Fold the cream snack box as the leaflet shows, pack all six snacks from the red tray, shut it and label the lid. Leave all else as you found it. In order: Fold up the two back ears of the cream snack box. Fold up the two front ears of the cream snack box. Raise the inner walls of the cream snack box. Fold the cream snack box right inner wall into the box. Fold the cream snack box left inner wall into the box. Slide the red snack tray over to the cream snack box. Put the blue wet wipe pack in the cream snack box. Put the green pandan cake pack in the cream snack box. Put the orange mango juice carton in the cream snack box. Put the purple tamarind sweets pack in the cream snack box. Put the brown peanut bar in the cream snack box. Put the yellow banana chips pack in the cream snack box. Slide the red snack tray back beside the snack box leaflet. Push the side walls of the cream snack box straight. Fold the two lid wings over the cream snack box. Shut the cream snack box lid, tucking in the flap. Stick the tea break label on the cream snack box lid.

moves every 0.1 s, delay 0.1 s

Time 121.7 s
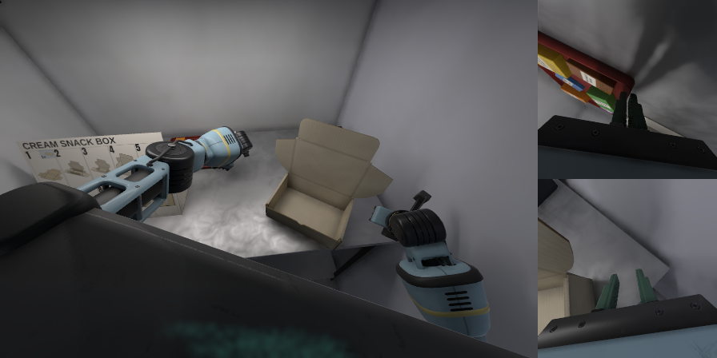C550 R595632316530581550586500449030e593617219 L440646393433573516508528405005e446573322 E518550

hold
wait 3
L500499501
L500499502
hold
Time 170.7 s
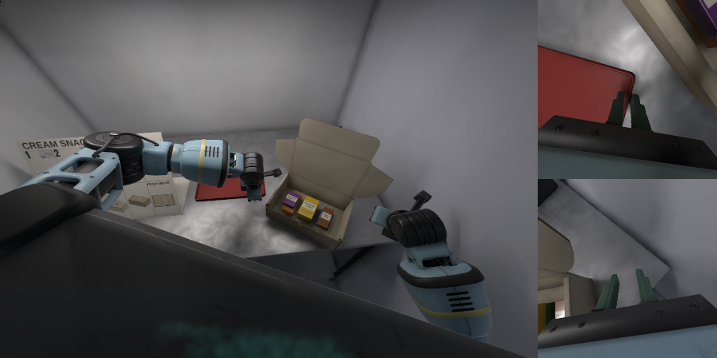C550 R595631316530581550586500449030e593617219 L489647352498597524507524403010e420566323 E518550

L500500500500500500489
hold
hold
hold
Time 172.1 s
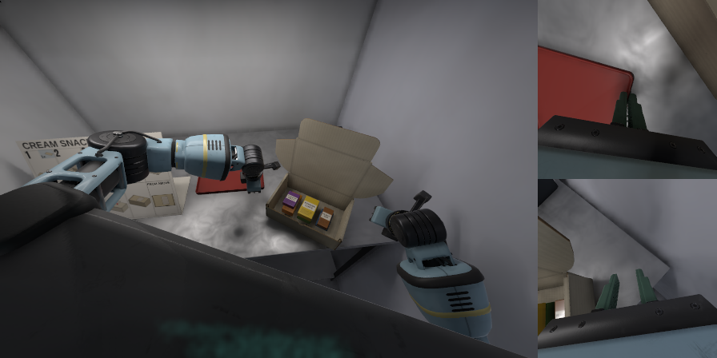C550 R595631316530581550586500449030e593617219 L487647365496597524507524403004e424566324 E518550

L493500534501498505500
L493500535501498505500
L493500535502499505500
L493500534502499504500
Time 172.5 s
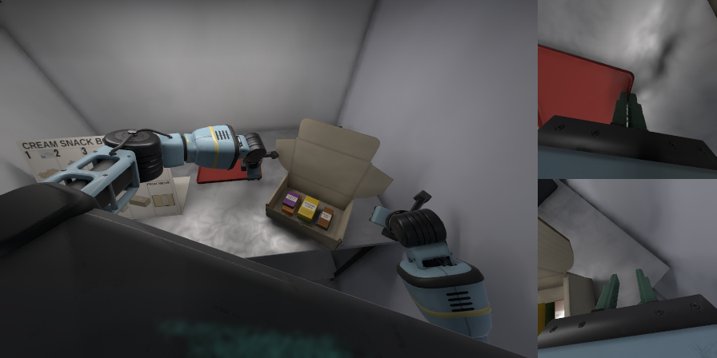C550 R595631316530581550586500449030e593617219 L485646379489596524508525404004e433566325 E518550

L491500532502498505500
L488500528501498506500
L482500521501498507500
L476501514501498509500
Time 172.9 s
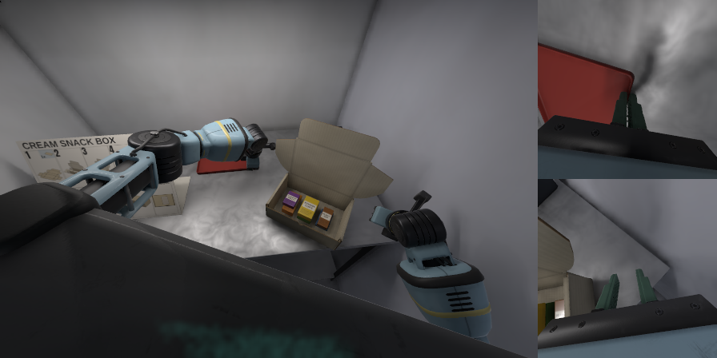C550 R595631316530581550586500449030e593617219 L481646392481595525508526404004e443568324 E518550

L469501507501497511500e504498500
L465501501500496511500e497497501
L460502499499496512500
L460502497499496513500
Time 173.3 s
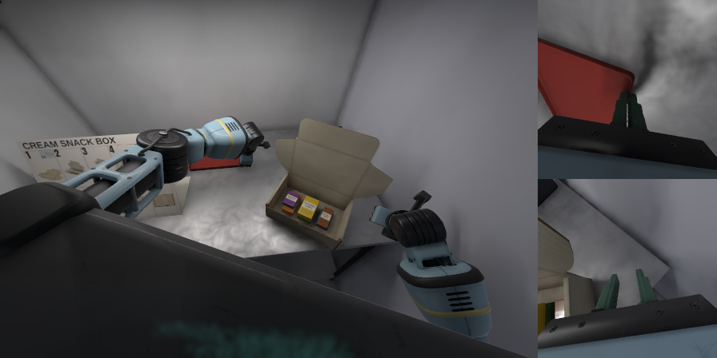C550 R595632316530581550586500449030e593617219 L468646395467591524509528404004e443567325 E518550

L461503496499496513500
L461503496499496512500
L462503496499497511500
L463504496500497509500
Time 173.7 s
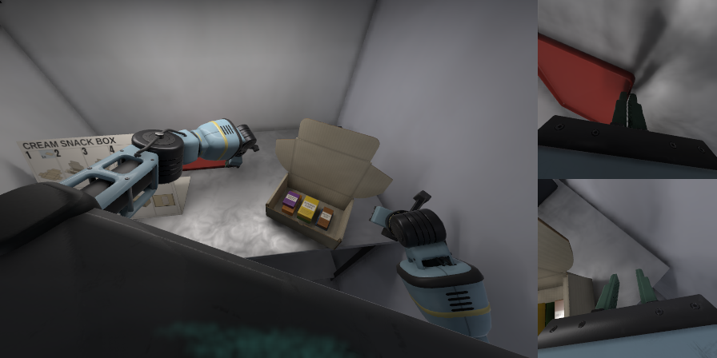C550 R595632316530581550586500449030e593617219 L452646394450584521508529405004e439568325 E518550

L465504496500498508500
L466504496499498507500
L466504496499498506500
L466504495499498506500e486499499
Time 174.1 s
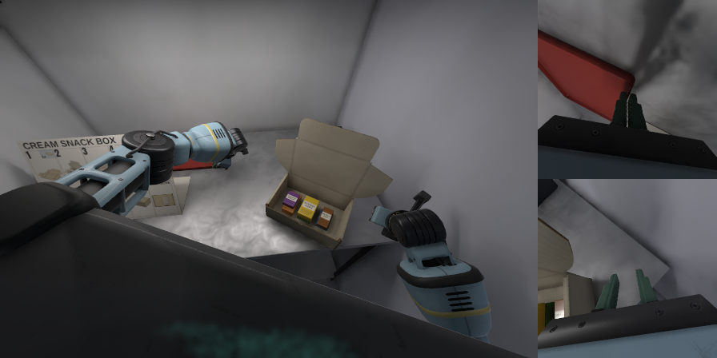C550 R595632316530581550586500449030e593617219 L438645394441578519508529405004e433568325 E518550

L466505495499498506500e487499499
L468505496499498505500e488501498
L472505496500498504500
L478505497500498503500
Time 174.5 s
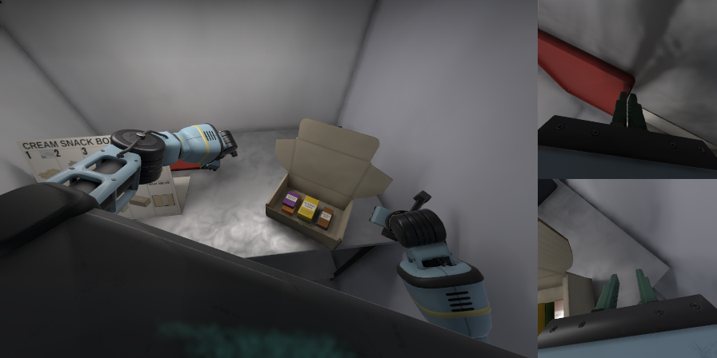C550 R595632316530581550586500449030e593617219 L425645392435574517508529405004e428567324 E518550

L487505497
L494505498
hold
hold
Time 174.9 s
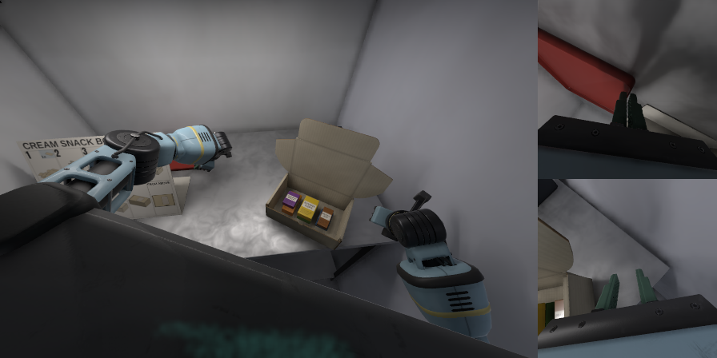C550 R595632316530581550586500449030e593617219 L421645392433572517508530405004e427567324 E518550

L498505499500500500515
hold
hold
hold
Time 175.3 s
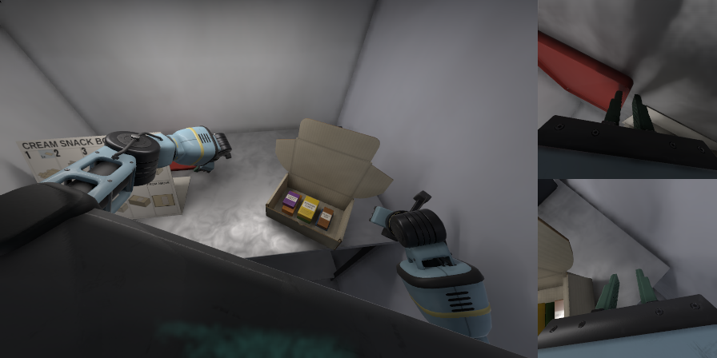C550 R595631316530581550586500449030e593617218 L421646391433572516508529405019e427568323 E518550

hold
hold
L505495498
L514485496
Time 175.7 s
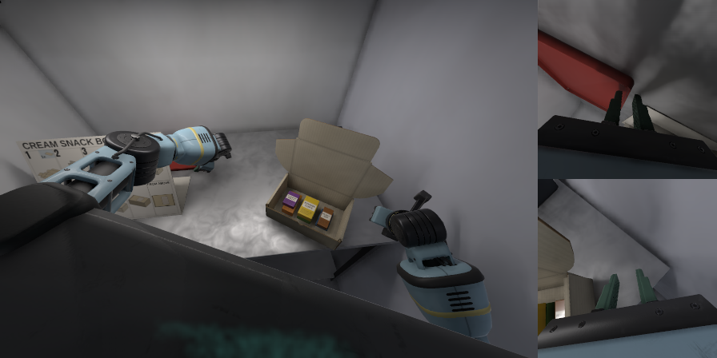C550 R595631316530581550586500449030e593617219 L421646391433572517508530405019e426567324 E518550

L523478494500499498500
L527478490501497496500
L530481486503495492500
L533484483504493488500
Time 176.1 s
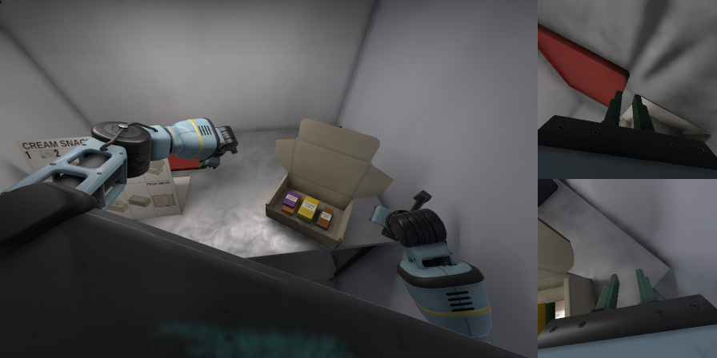C550 R595632316530581550586500449030e593617219 L432636387437576516514531406019e423561325 E518550

L534485481505492486506e485485499
L535485480505492485500
L535485480505492485500
L535486480505491485500
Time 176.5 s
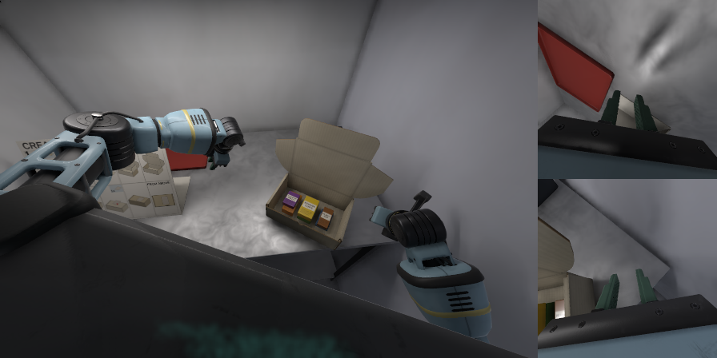C550 R595631316530581551586500449030e593617219 L447630378453587516531533411025e417556324 E518550

L536487481505491485504
L537489482505491485500
L537490483505492485500e496497499
L538491483505492485500e498497500
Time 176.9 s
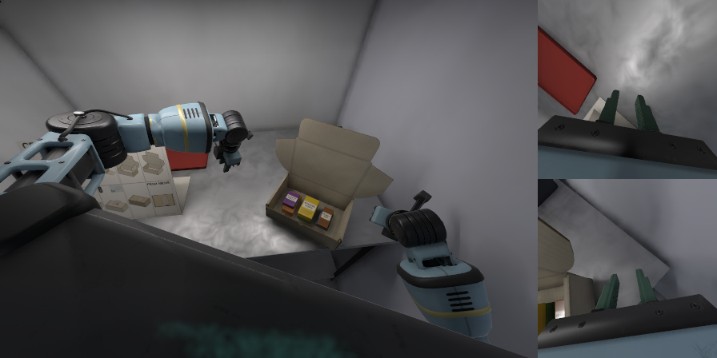C550 R595631316530581550586500449030e593617219 L463624370471594518549531419029e413554324 E518550

L539492484505492485500
L539494484505492485500
R493496502501500500500 L540494485506491485500
R482489505 L541496485505491485500
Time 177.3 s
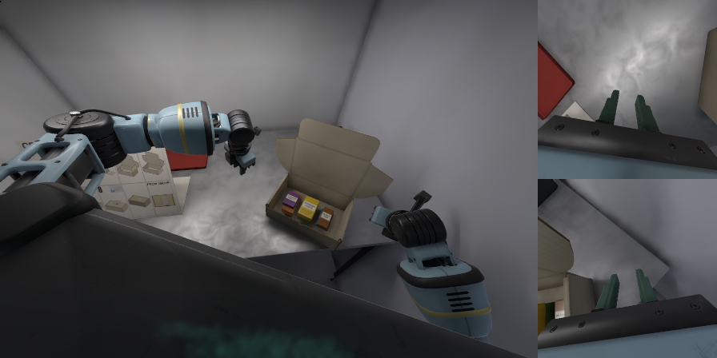C550 R594631316530581551586500449030e593617219 L480621363490597523565524428029e414556323 E518550

R474484508501500499500 L541497486505492485500
R471482508502500499500 L540498486506492485500e509506501
R470485507 L541498486506492485505e511506502
R469488505 L541499484506492485500
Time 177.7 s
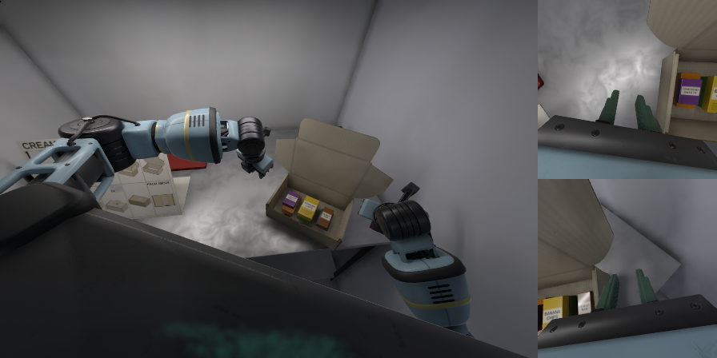C550 R582624320531579553586500449030e587618227 L498620357508595531578513439031e418559324 E518550

R468493504 L538504483505492485500
R466496503499501500500 L534506483505492486500
R473499501499501500504 L524507486504494489500
R487500501 L511505493
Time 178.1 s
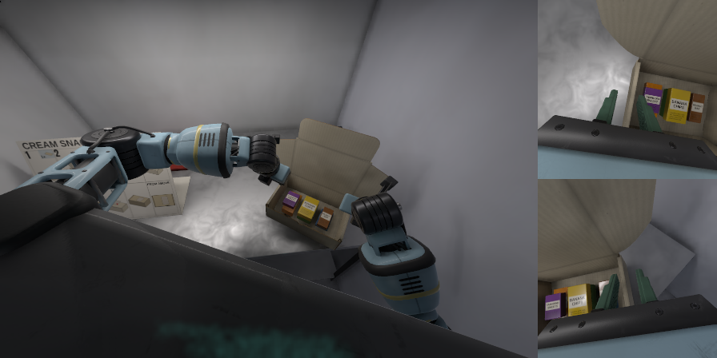C550 R569622321531580552586500448034e579618233 L511622349522589539586501449034e422566323 E518550

R497500500
hold
hold
hold
L500500500
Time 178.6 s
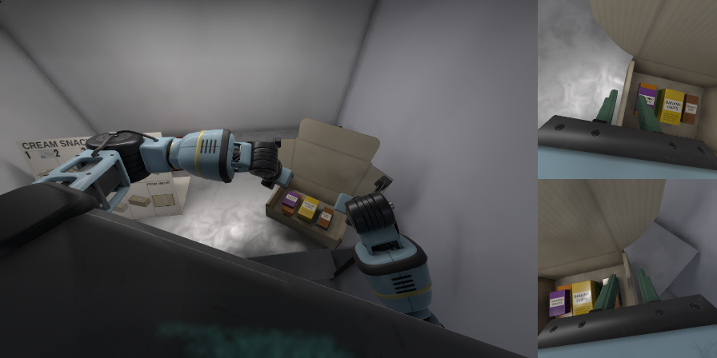C550 R568622321531580552586500448034e578618233 L512622349523589539586500449034e422566323 E518550

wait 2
R499514498495499503491 L501514502498500501491
R498529496491499505500 L502528504497500502500
R497537495490500506500e498503494 L501536503e508513497
R496536494491500505500 L500535502e505512496
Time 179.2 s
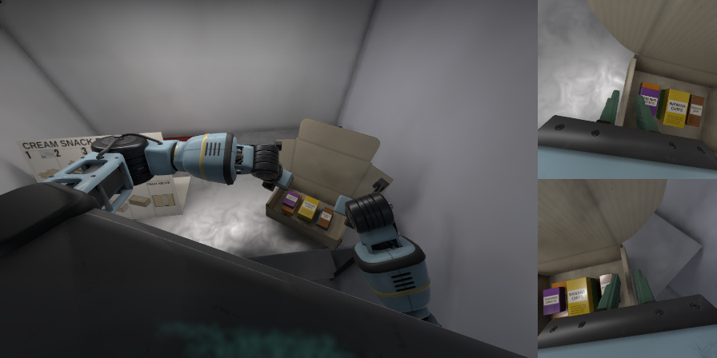C550 R567630320527585545586500449025e577619231 L513630350522591537586500449025e425570323 E518550

R496532494492500504500 L500530500
R497524496495500503500 L500523499
R499513498497500502500 L500512500
L500504500
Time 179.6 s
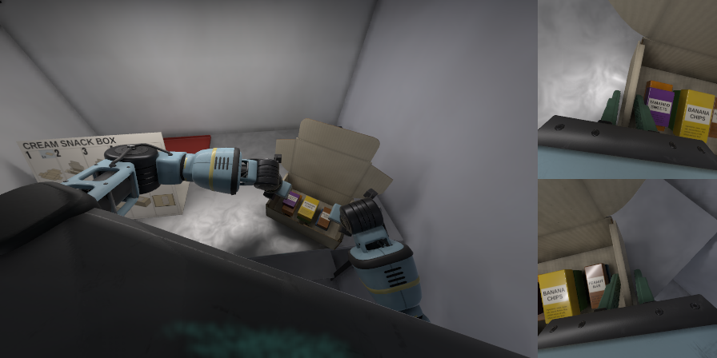C550 R566642318522590536586500449025e576620230 L513642350522591537586500449025e426575321 E518550

hold
R500500500500500500491 L500500499500500500491
hold
hold
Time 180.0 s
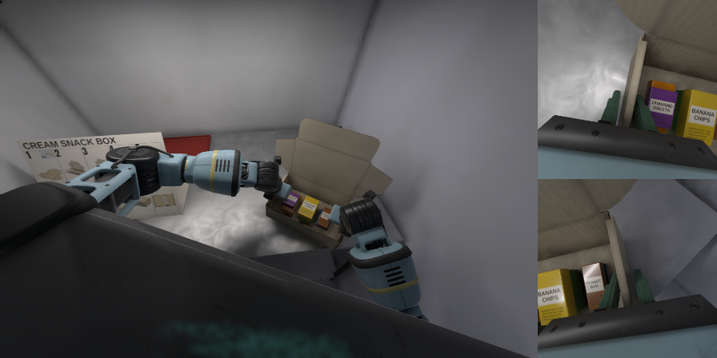C550 R566643318522591536586500449017e576620230 L513642350522590537586500449016e426575321 E518550

hold
R500500500500500500493 L500500500499500500493
hold
R500500500500500500497 L500500501500500500497
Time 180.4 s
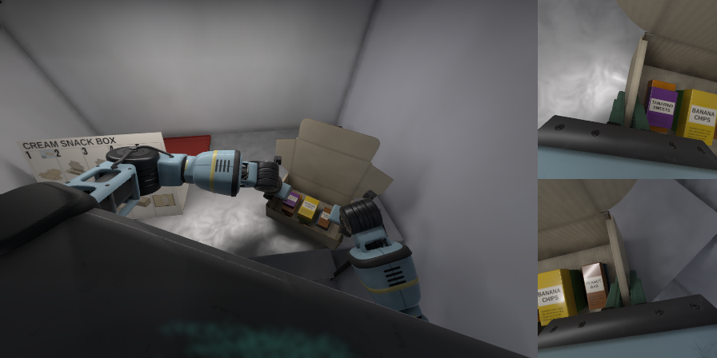C550 R566643318522591536586500449010e576620230 L513642350522591536586500449010e426575321 E518550

hold
hold
R495500502500498500500 L494500498501498500500
R490500504500495500500 L486500495501495500500
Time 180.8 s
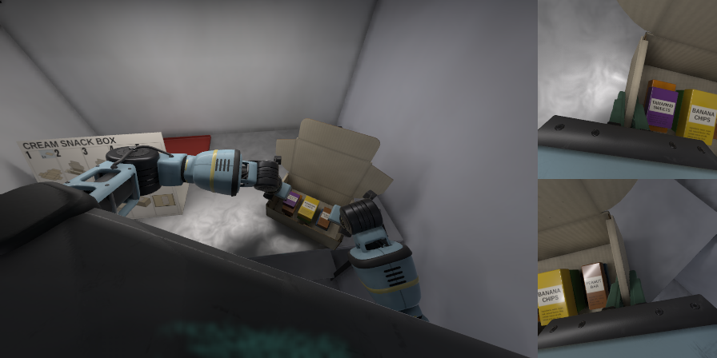C550 R566643318521591536586500450009e576620230 L512642350521591537586500450009e425575321 E518550

R482500507500492500500 L477501491500492500500
R476500510500490500500 L472501489500490500500
R472500512500488500500 L468501486500488500500
R469500512501487500500 L468501484500487500500e476500493
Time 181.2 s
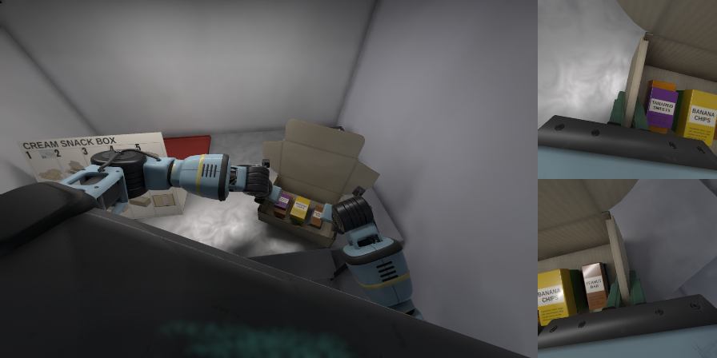C550 R557643322516591539593499462009e574619233 L500642346516591539593500463009e416576318 E518550

R468500512501487501500 L468502483500487500500
R467499512500486501500 L468502483500487500500
R466499513500486501500 L468501484500487500500
R466499513500487501500 L468501484500487499500
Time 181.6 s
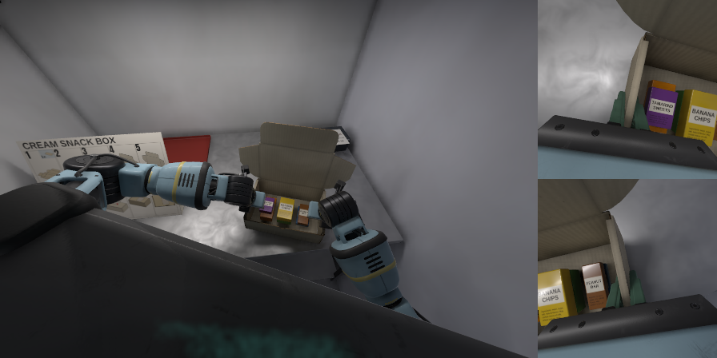C550 R545642327508591541598500481009e571618238 L484642339507590542598501481009e405575314 E518550

R466499512500487501500 L469501484500488499500
R466499512500487501500 L469501484500488500500
R467499512500487501500 L469501484500488500500e480495489
R470499511500488501500 L471501486500488500500
